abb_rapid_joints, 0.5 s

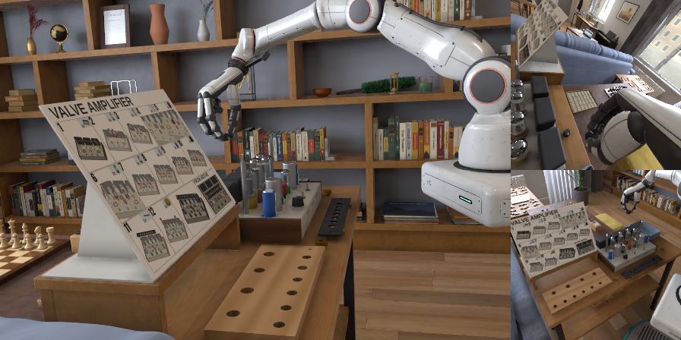R joints 50 52 49 13 86 -102, 635 -457 1000, -3 10 -99, 95 32 0, 15, tips 21 46 176, 33 81 178, 9 84 177, -14 61 80, -31 59 72. Torso joints 526. Base. Camera 700 1028 1178, -10 -98 -20, -99 12 -6
MoveAbsJ [49.7,52.2,49.3,13.4,86.2,-101.7], vmax, fine, tool0;
g_MoveTo 14.7;
Set_thumb [21.1,46.1,175.8];
Set_index [33.4,80.5,177.8];
Set_middle [9.0,83.8,177.3];
Set_ring [-14.1,60.8,79.9];
Set_little [-30.8,59.1,72.2];
Set_torso [525.8];
Set_base [0.0,0.0,0.0];

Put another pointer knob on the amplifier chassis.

MoveAbsJ [49.6,33.7,77.4,22.4,62.4,-82.9], vmax, fine, tool0;
g_MoveTo 0.3;
Set_thumb [23.3,73.1,166.6];
Set_index [30.5,66.7,172.8];
Set_middle [8.3,69.8,171.2];
Set_ring [-14.4,61.2,79.6];
Set_little [-30.2,59.0,72.2];
